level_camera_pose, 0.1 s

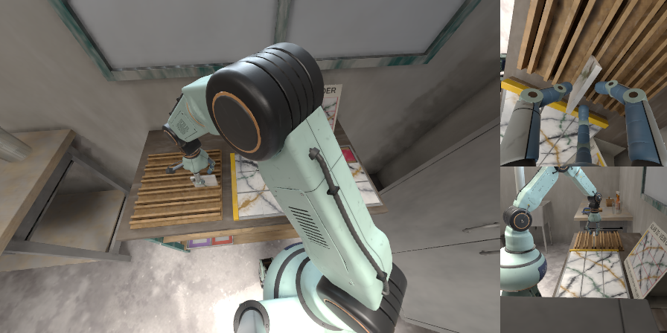R -194 591 338, 0 100 0, -10 0 100, 41, tips 0 -28 147, 25 14 146, -25 14 147. Base. Head -6 57. Camera 710, 0 84 54, 100 0 0
R451648335500600500490500600041t500500500i500500500m500500500 B500500500 E500500

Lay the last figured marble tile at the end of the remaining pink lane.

R452651335500600500489500599017t500513500i490495501m511494500 E501500
